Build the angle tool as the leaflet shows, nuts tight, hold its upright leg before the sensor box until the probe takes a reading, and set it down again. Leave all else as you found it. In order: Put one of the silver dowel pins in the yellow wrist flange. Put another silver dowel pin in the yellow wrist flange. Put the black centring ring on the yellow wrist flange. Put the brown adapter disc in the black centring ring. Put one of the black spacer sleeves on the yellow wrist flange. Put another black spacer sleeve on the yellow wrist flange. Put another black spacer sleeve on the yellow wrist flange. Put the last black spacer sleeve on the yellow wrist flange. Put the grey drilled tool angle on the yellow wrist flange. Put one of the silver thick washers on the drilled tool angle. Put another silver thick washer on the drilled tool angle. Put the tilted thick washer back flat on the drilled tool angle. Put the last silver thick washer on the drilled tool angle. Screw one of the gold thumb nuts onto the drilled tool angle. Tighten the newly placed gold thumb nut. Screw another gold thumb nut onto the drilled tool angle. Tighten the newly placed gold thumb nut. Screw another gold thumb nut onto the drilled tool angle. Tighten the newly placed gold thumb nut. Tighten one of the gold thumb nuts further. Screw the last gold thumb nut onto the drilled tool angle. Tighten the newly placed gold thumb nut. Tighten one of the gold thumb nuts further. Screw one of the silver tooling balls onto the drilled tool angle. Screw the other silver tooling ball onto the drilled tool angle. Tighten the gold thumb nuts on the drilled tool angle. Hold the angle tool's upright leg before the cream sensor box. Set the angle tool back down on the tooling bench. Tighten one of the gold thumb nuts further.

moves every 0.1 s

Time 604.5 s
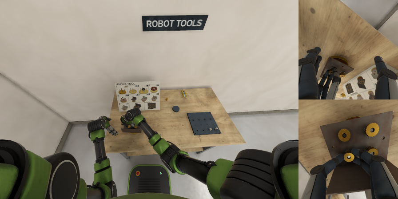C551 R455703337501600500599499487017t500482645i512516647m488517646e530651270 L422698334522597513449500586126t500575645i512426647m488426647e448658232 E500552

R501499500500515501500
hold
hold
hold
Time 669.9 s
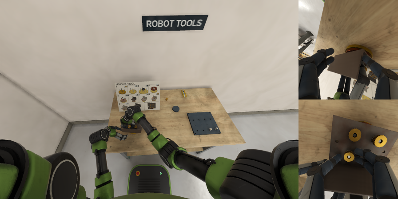C551 R455704337501600501596499528031t500475645i512524646m488524647e527649276 L446701321561577518441529575070t500544645i512458646m488458646e454655217 E500552

hold
hold
R501500499500499500500
hold
hold
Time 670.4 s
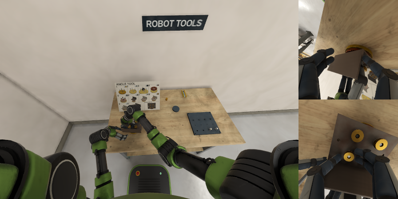C551 R455704337500600500593500538031t500475645i512524646m488524647e527648277 L446700321561577518441529575070t500544645i512458646m488458646e454655217 E500552

hold
Rt500505500i500495500m500494500
hold
Rt500505500m500494500
Rt500505500i500495500m500494500
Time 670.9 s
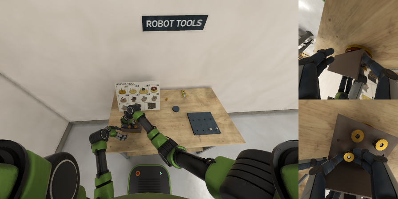C551 R455704337500600500593500538022t500480645i512520646m488519647e527648277 L446701321561577518441529575070t500544645i512458646m488458646e454655217 E500552

Rt500505500i500495500m500494500
Rt500500499m500499499
Rt500504498i500498499m500495498
Rt500512495i500492497m500489496
R500499499500502500500t500520492i500487495m500484494
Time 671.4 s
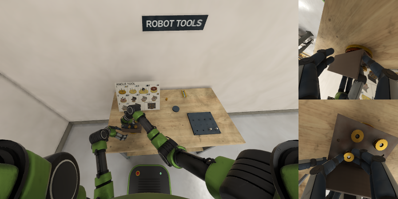C551 R455704337500600500593500538017t500483645i512516646m488516647e527648277 L446701321561577518441529575070t500544645i512458646m488458646e454655217 E500552

R500499499500506500500t500515494i500490496m500487495
R501498499500512500500
R501498500500520500500
R501499500500527500500
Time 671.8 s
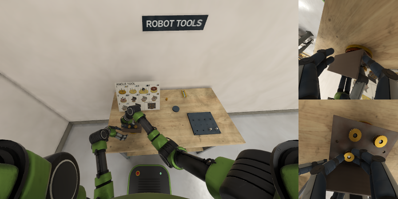C551 R455704337500600500596500528016t500483645i512516646m488516647e527649276 L446701321561577518441529575070t500544645i512458646m488458646e454655217 E500552

R501499500501534500500t500515494i500489496m500486495
R501499500501536500500
R501499500501535500500
R501499500500529501500t500516494
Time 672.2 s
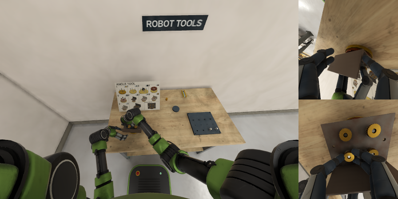C551 R455704338501600500599499487016t500483645i512516646m488516647e530651272 L446700321561577518441529575070t500544645i512458646m488458647e454655217 E500552

R501499499500523501500t500517493i500488495m500485494
R502498499501516501500
R502499499501509500500
hold
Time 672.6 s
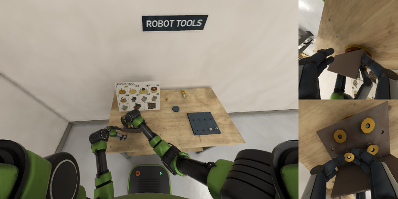C551 R455704337500600500596500471015t500483645i512516646m488516647e531652269 L446701321561577518441529575070t500544645i512458646m488458647e454655217 E500552

Rt500519492i500487495m500483494
Rt500520491i500486494m500483493
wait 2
Rt500510496i500493498m500491497
R501499499t500500501i500500501m500500501
Rt500499500i500502500m500501500
Rt500498500i500503500m500503500
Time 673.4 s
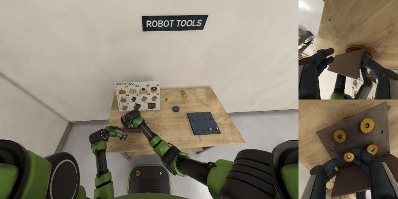C551 R455704338500600500595500470019t500481646i512517647m488517647e531652269 L446700321561577518441529575070t500544645i512458646m488458646e454655217 E500552

Rt500497499i500504499m500503499
R500500500t500495500i500506500m500507500
Rt500494500m500506500
Rt500497501m500504500
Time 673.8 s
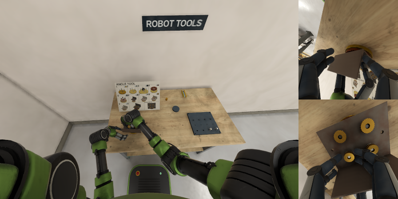C551 R455704338500600500595500470030t500476645i512523646m488524647e531652269 L446701321561577518441529575070t500544645i512458646m488458646e454655217 E500552

R501499499
hold
R501499499500497500500
R501499499500491500500
R501499499500482500500
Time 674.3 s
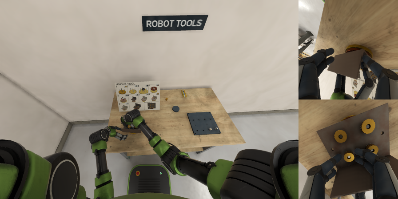C551 R455704338500600500597500474031t500475646i512523646m488524647e530652269 L446700321561577518441529575070t500544645i512458646m488458646e454655217 E500552

R501499499500471500500
R501499499500463500500
R500499498500458500500
R499499498500460501500
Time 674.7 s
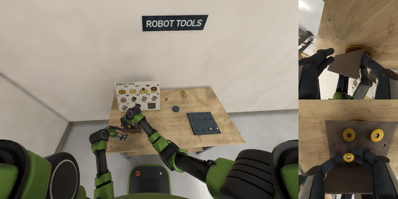C551 R455704338501600500600499507031t500475646i512523646m488524647e529650273 L446701321561577518441529575070t500544645i512458646m488458647e454655217 E500552

R500499498499467501500
R500499499499477501500
hold
hold
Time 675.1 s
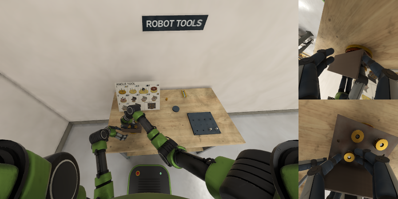C551 R455704337500600500593500537031t500475646i512523646m488524647e527648277 L446701321561577518441529575070t500544645i512458646m488458646e454655217 E500552

R501499499500498500500
hold
R501499499
Rt500505500i500497501m500495500
Rt500506500i500496501
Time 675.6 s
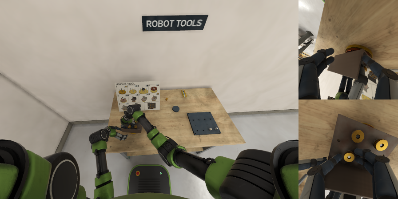C551 R455704337500600500592500538030t500476646i512523646m488523647e526648277 L446701321561577518441529575070t500544645i512458646m488458646e454655217 E500552

Rt500506500i500495500m500494500
Rt500506500i500494500m500494500
Rt500506500i500494500m500494500
Rt500501500i500495500m500499500
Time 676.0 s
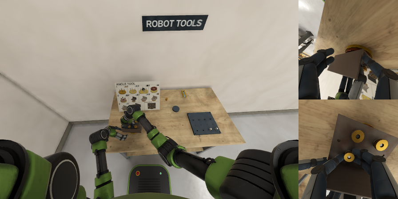C551 R455704337500600500592500538018t500482647i512518647m488518648e526648277 L446700321561577518441529575070t500544645i512458646m488458646e454655217 E500552

Rt500506497i500496498m500495498
Rt500514494i500491496m500489496
Rt500520491i500486494m500484494
Rt500516493i500489496m500487495
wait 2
R501499499500501500500
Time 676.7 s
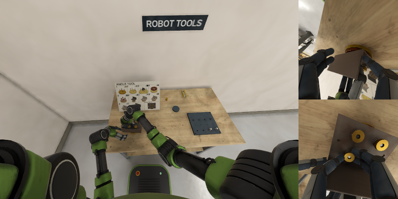C551 R455704337500600500592500538016t500484645i512516646m488517647e526648277 L446700321561577518441529575070t500544645i512458646m488458646e454655217 E500552

R501499500500504500500
R501499500500509500500
R502499500500517500500
R502499500500524500500
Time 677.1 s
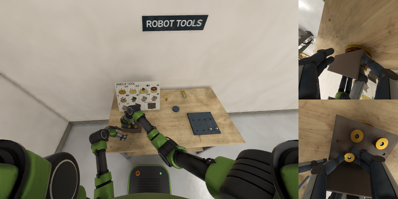C551 R455704337500600500595500531016t500484645i512516646m488517647e527648277 L446700321561577518441529575070t500544645i512458646m488458647e454655217 E500552

R502499500500531500500t500516493i500488496m500487495
R502499500501535500500t500518492i500487495m500485494
R502499500501535500500t500520491i500485494m500484494
R502498500501533501500t500521490m500483493
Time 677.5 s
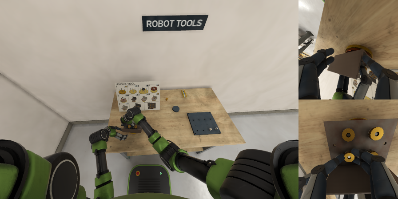C551 R455704338501600500600499497015t500484645i512516646m488517647e529651272 L446701321561577518441529575070t500544645i512458646m488458647e454655217 E500552

R502499500501527501500
R502499500500520501500
R502499500500512500500
hold
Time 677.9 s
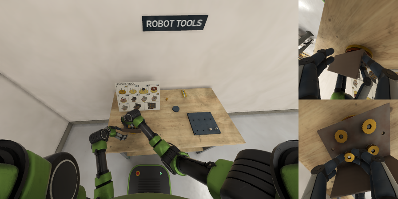C551 R455704338500600499596500472015t500484645i512516646m488517646e531652269 L446700321561577518441529575070t500544645i512458646m488458646e454655217 E500552

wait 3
Rt500516493i500489495m500487495
Rt500505498i500496499m500496499
R502499499t500499500i500501500m500501500
Rt500498500i500502500m500502500
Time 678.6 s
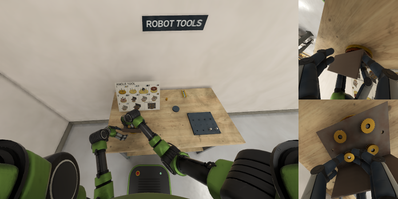C551 R455704338500600500595500470018t500482645i512516646m488518647e531652269 L446701321561577518441529575070t500544645i512458646m488458646e454655218 E500552

Rt500498500i500503500m500503500
R501499499t500497500i500504500m500504500
Rt500494500i500506500m500506500
Rm500504500
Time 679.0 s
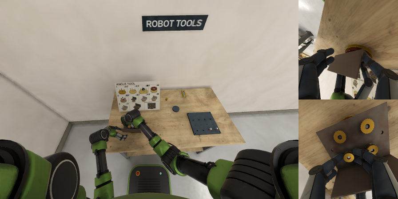C551 R455704338500600500595500470026t500478646i512521646m488522647e531652269 L446701321561577518441529575070t500544645i512458646m488458647e454655217 E500552

hold
Rt500499500
hold
R500499499500495500500
R500499499500487500500
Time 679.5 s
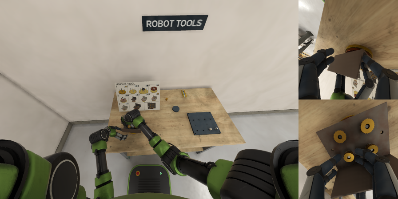C551 R455704338500600500596500471032t500475646i512524646m488524647e531652269 L446701321561577518441529575070t500544645i512458646m488458647e454655217 E500552

R500499499500476500500
R501499498500466500500
R501499498500460501500
R500498498500458501500
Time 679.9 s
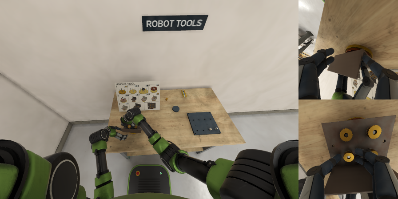C551 R455704338501600500600499496032t500475646i512524646m488524647e529651272 L446701321561577518441529575070t500544645i512458646m488458646e454655217 E500552

R500499498500464501500
R500499499500472501500
R501499499500482500500
hold
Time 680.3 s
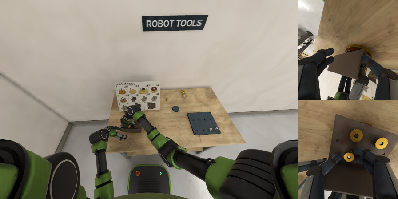C551 R455704337500600500594500535032t500475646i512524646m488524647e527648277 L446701321561577518441529575070t500544645i512458646m488458646e454655217 E500552

hold
hold
hold
Rt500504500i500496500m500495500
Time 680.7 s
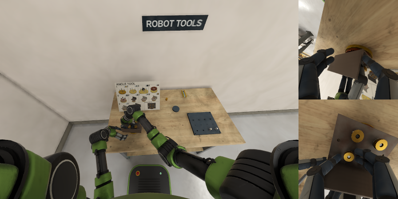C551 R455704337500600500592500538032t500475646i512524646m488524647e526648277 L446700321561577518441529575070t500544645i512458646m488458647e454655217 E500552

Rt500505500m500494500
Rt500505500i500496500
Rt500505500i500496500m500494500
Rt500505500i500496500m500494500
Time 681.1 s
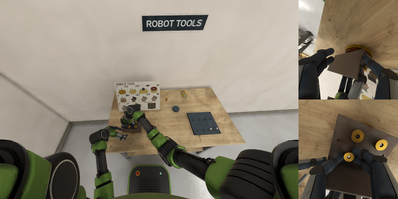C551 R455704337500600500592500538020t500481646i512519646m488518647e526648277 L446701321561577518441529575070t500544645i512458646m488458646e454655217 E500552

Rt500503500i500496500m500497500
Rt500500499i500495500m500500499
R500500499t500505498i500497499m500494498
R500500499500501500500t500514495i500492497m500488496
R500500499500504500500t500517493i500490495m500486495
R500500499500509500500i500490496
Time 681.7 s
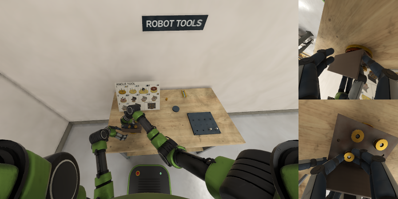C551 R455704337500600500593500537016t500483645i512516646m488516647e526648277 L446701321561577518441529575070t500544645i512458646m488458646e454655217 E500552

R501500499500516500500t500515494
R501499500500523500500
R502499500500531500500i500489496m500486495
R502499500500536501500
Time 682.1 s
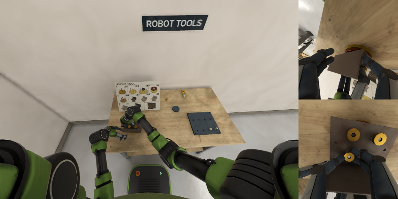C551 R455704337501600500599499517016t500483645i512517646m488516647e528649275 L446701321561577518441529575070t500544645i512458646m488458646e454655217 E500552

R502499500501536501500
R502499500501533501500t500515494
R502500500501526500500t500517492i500487495m500485494
R501500500500520500500t500519491i500486494m500483493
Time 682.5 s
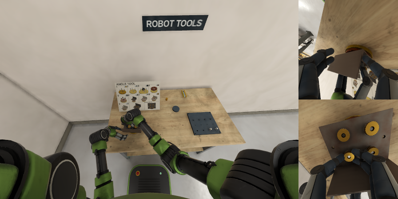C551 R455704338500600500598500480016t500483645i512516646m488516647e530652270 L446701321561577518441529575070t500544645i512458646m488458646e454655218 E500552

R501500500500512500500t500520491i500485494m500482493
hold
hold
hold
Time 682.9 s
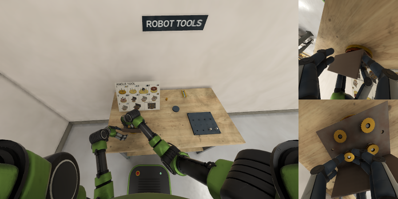C551 R455704338500600499595500470015t500484645i512516646m488516647e531652269 L446701321561577518441529575070t500544645i512458646m488458647e454655218 E500552

hold
R502499500t500510496i500492497m500491497
Rt500499500i500499500m500499500
Rt500499500i500501500m500501500
R501499500t500498500i500503500m500503500
Rt500497500i500504500m500504500
R501499500t500495500i500506500m500507500
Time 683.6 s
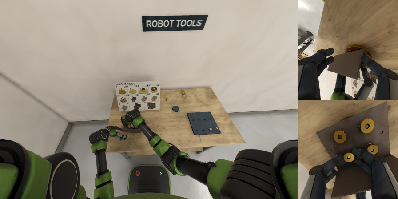C551 R455704338500600500595500470021t500480645i512518646m488518647e531652269 L446701321561577518441529575070t500544645i512458646m488458646e454655218 E500552

Rt500495500m500506499
hold
Rm500501500
hold
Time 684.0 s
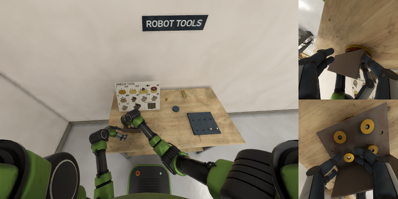C551 R455704338500600500595500470032t500475645i512523646m488524646e531652269 L446700321561577518441529575070t500544645i512458646m488458646e454655217 E500552

R501499499500497500500
R501499499500491500500
R501499499500482500500i500500501
R500499498500471500500
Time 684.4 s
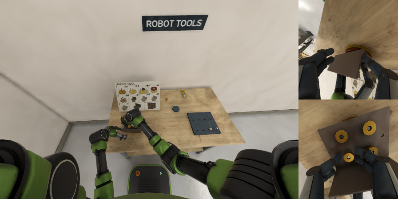C551 R455704338501600500598499481032t500475645i512524647m488524647e530652270 L446700321561577518441529575070t500544645i512458646m488458646e454655217 E500552

R500499498500463500500
R500499498500458501500
R500499498500460501500
R500499498500467501500
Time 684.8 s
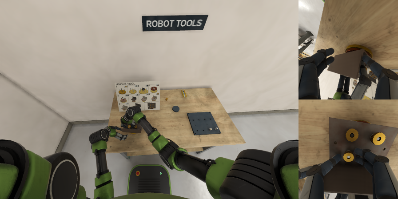C551 R455704337500600500597500523032t500475645i512524647m488524647e528649274 L446701321561577518441529575070t500544645i512458646m488458647e454655217 E500552

R500499498500477501500
hold
hold
hold
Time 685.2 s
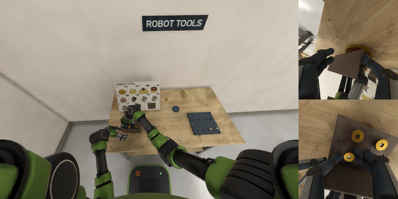C551 R455704337500600500593500538032t500475645i512524647m488524647e527648277 L446700321561577518441529575070t500544645i512458646m488458646e454655217 E500552

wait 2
Rt500504501i500494500m500495500
hold
Rt500504500i500494500m500495500
Rt500506500i500494500m500495500
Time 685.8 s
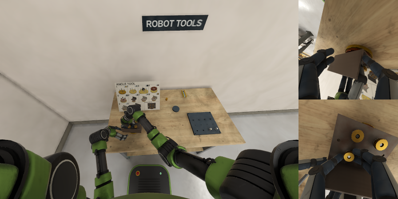C551 R455704337500600500593500538023t500478646i512518647m488520647e527648277 L446701321561577518441529575070t500544645i512458646m488458646e454655217 E500552

Rt500506500i500494500m500495500
Rt500505500i500499499m500495500
Rt500504498i500495498m500496499
Rt500512494i500489495m500491496
Rt500518491i500483493m500486493
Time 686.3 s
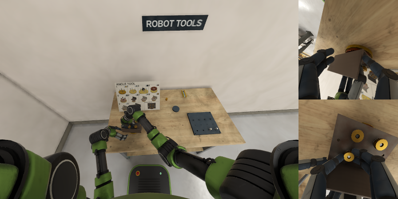C551 R455704337500600500593500538017t500482645i512516647m488517647e527648277 L446701321561577518441529575070t500544645i512458646m488458646e454655217 E500552

Rt500514494i500487495m500489495
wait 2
R501498499500502500500
R501499499500506500500
R501499499500512500500
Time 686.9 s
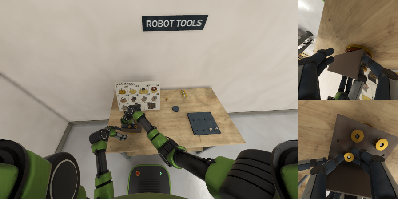C551 R455704337500600500593500537016t500483645i512516646m488516646e527648277 L446700321561577518441529575070t500544645i512458646m488458646e454655217 E500552

R500498500500519500500
R500498500500527500500
R500498500500533500500t500515494i500486495m500487496
R501499500500536500500
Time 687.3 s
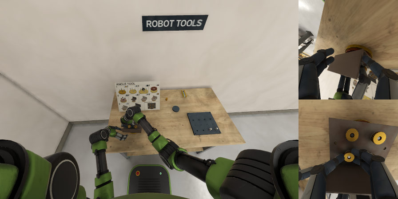C551 R455704337501600500599499512016t500483645i512516646m488517646e528650274 L446700321561577518441529575070t500544645i512458646m488458646e454655217 E500552

R501499500501535500500t500516493m500487495
R501499499501530500500m500486495
R501498499501523501500i500486495
R501498499500516501500t500517493
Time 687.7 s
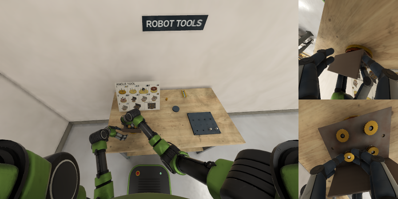C551 R455704338501600500597499477016t500483645i512515646m488516646e530652270 L446701321561577518441529575070t500544645i512458646m488458646e454655217 E500552

Rt500518492i500484494m500485494
hold
Rt500519492m500484494
Rm500484493
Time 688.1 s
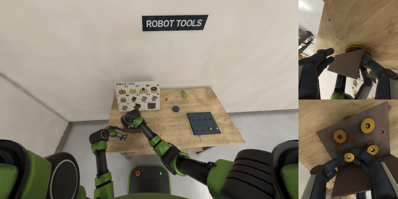C551 R455704337500600500595500470015t500483645i512515646m488516646e531652269 L446701321561577518441529575070t500544645i512458646m488458646e454655217 E500552

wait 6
R500497499t500510496i500492497m500492497
Rt500501500i500499500m500499500
Rt500498500i500501500m500501500
Rt500497500i500502500m500502500
Rt500497499i500503499m500503499
